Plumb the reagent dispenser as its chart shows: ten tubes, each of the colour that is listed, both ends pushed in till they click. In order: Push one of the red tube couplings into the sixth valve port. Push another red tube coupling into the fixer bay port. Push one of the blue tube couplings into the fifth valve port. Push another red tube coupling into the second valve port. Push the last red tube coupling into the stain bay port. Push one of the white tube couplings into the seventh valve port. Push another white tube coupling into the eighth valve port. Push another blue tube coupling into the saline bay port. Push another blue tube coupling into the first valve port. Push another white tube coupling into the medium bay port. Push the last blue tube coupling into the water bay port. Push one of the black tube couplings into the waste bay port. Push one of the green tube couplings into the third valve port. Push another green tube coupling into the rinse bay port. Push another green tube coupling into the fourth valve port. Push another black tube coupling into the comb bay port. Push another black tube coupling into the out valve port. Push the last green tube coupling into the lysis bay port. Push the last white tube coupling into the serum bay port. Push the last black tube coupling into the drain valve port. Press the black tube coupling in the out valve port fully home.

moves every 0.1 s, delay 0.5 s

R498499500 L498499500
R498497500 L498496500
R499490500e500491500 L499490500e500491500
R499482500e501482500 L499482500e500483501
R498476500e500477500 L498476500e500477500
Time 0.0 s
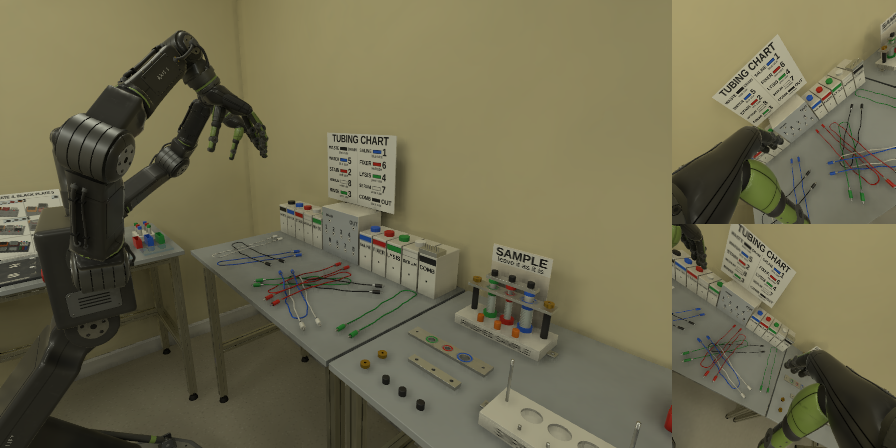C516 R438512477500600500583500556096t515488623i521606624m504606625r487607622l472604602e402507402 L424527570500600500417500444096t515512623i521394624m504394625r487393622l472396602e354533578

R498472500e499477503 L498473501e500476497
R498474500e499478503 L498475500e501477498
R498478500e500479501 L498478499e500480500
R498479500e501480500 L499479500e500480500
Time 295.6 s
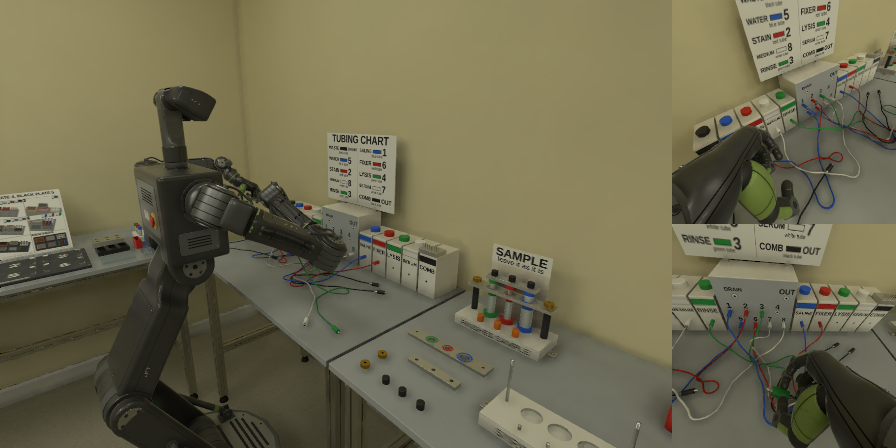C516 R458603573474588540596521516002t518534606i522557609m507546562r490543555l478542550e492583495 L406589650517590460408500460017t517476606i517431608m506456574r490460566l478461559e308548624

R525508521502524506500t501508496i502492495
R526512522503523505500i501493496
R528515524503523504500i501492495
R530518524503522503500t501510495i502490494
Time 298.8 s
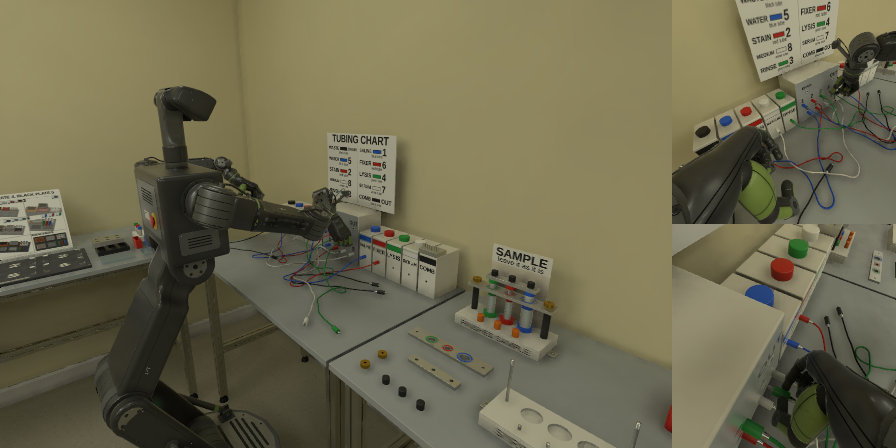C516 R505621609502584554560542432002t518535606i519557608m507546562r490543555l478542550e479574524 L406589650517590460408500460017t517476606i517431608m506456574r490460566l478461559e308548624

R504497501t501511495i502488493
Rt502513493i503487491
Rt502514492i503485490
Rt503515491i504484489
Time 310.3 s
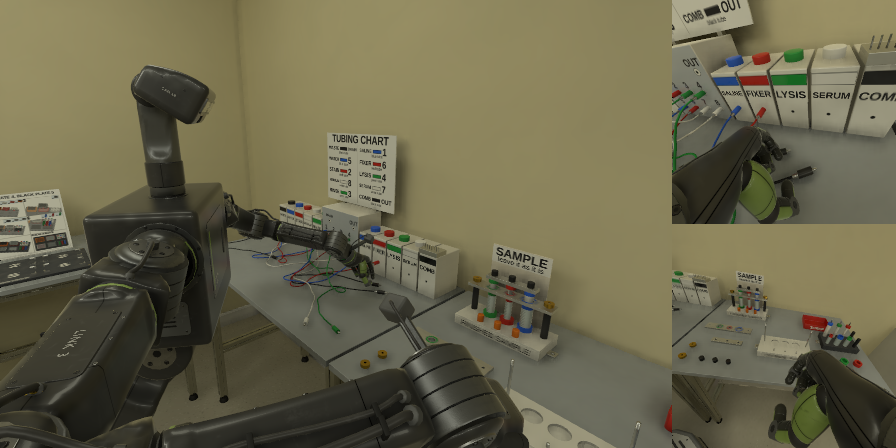C516 R532589343483590540592500539017t517524607i517569607m506543574r490540566l479539560e447549290 L528634542542590488471500404017t517476606i517431608m506456574r490460566l478461559e428583547

L516523496e513512491
L510517498
L505511499
L501507499
hold
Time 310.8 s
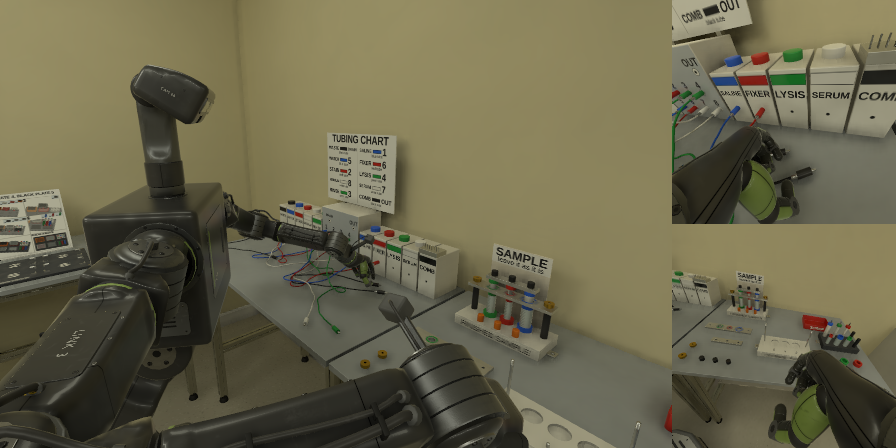C516 R532589343483590540592499539017t517524607i517569607m506543574r490540566l479539560e447549290 L531637541541590487469500405017t517476606i517431608m506456574r490460566l478461559e431586545

L499500500
L500500500
hold
Lt501495500i501505500
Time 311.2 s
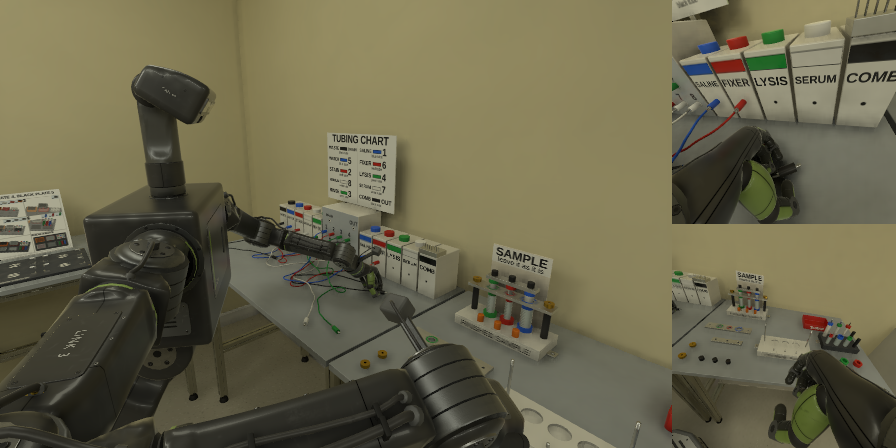C516 R532589343483590540592500539017t517524607i517569607m506543574r490540566l479539560e447549290 L535644540541590486467500406017t517476606i517431608m506456574r490460566l478461559e434589543

hold
L499499501i500505500
Lt500498500i500505500
Li501505500
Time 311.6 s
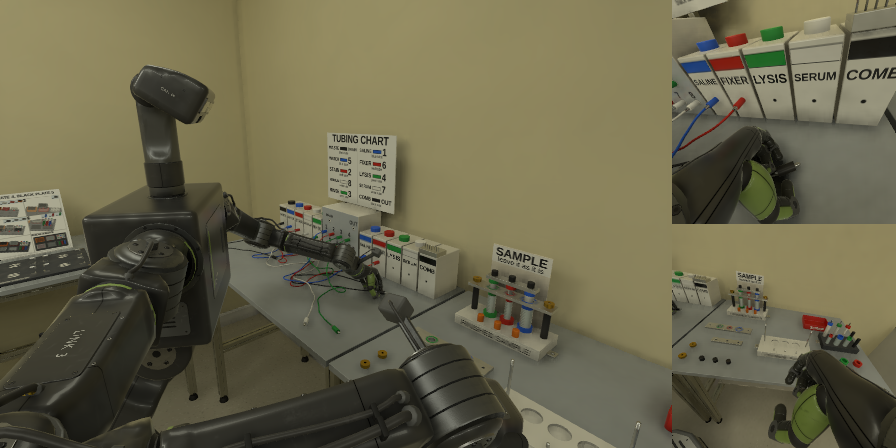C516 R532589343483590540592499539017t517524607i517569607m506543574r490540566l479539560e447549290 L535645540541590486467500406017t517476606i517431608m506456574r490460566l478461559e434589543

Lt500498500i501505500
Lt500497500i501505500
Lt500496500i500505500
Li500503500
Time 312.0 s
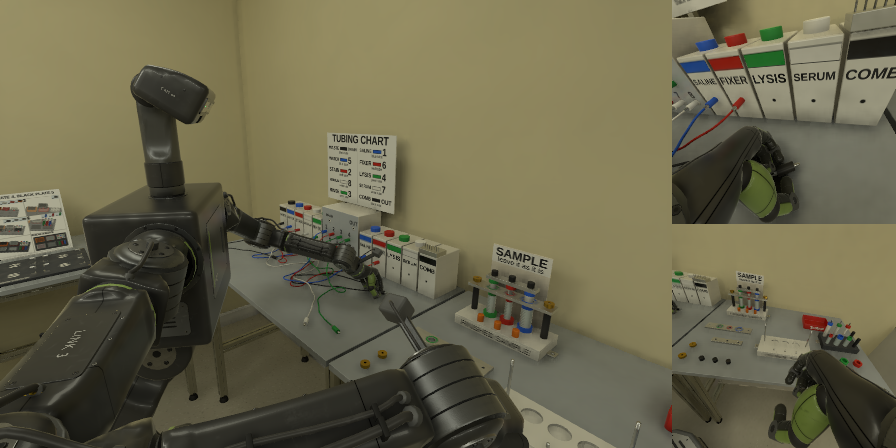C516 R532589343483590540592500539017t517524607i517569607m506543574r490540566l479539560e447549290 L535645540541590486467500406010t518471606i518436608m506456574r490460566l478461559e434589543

Lt500497498i500503497m500500499
L499499500t501494496i502507495m500500497r500500497l501500498
Lt501490495i502510494
Lm500500497r500500497l501499497
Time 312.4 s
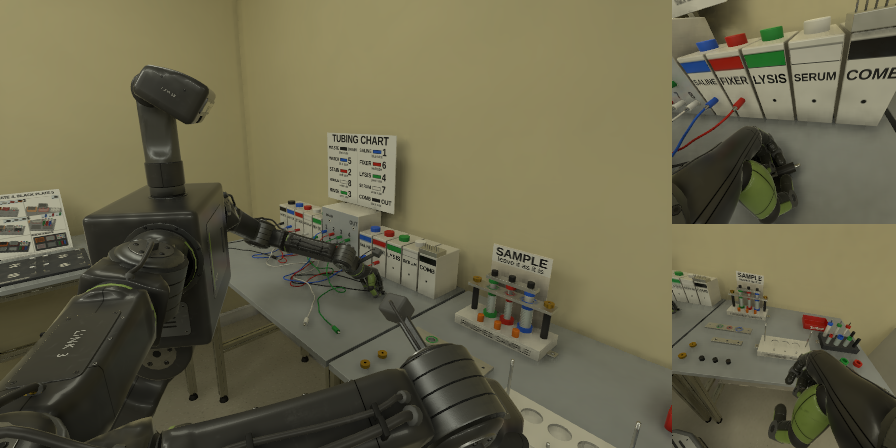C516 R532589343483590540592500539017t517524607i517569607m506543574r490540566l479539560e447549290 L535645540541590486467500406004t518468606i519442608m506456574r490460566l478461559e434589543

Lt501490496i502511495m500500497r500500497
Lm500500497r500500497l500500498
L499497501t501488494i502512493m500500497r500500497l500500498
L499489501t502485491i500514491m500500497r500500497l500500498
